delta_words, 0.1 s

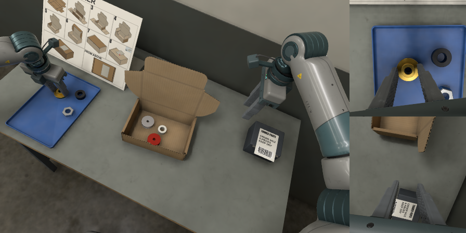R 313 571 370, -5 100 1, 27 0 96, 39. L -347 780 527, 3 99 13, 96 1 -29, 42. Camera 806, 12 86 49, 99 -14 0

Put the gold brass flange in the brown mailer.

R right 0 L down 3 tipaway 0 open 1
